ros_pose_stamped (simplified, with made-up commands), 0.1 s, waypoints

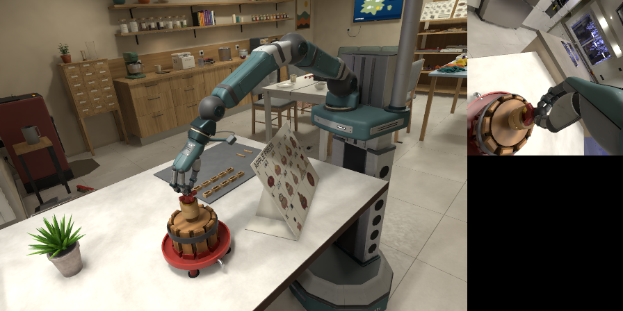R 800 151 247, 10 -17 -98, 90 43 2, 16, tips 14 31 124, 24 61 125, 6 63 125. Base. Camera 952 849 656, -37 -83 -42, -89 44 -9
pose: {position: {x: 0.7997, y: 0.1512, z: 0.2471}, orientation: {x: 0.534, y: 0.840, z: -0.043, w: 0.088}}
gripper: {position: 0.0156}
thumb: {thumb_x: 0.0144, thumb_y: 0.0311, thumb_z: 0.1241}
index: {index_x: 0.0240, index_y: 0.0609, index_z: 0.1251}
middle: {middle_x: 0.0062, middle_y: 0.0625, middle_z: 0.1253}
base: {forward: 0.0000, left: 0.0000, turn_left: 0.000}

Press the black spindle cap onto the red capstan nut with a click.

pose: {position: {x: 0.7997, y: 0.1513, z: 0.2494}, orientation: {x: 0.530, y: 0.842, z: -0.046, w: 0.091}}
gripper: {position: 0.0006}
thumb: {thumb_x: 0.0166, thumb_y: 0.0462, thumb_z: 0.1198}
index: {index_x: 0.0220, index_y: 0.0550, index_z: 0.1231}
middle: {middle_x: 0.0063, middle_y: 0.0542, middle_z: 0.1220}
base: {forward: 0.0001, left: 0.0000, turn_left: -0.001}
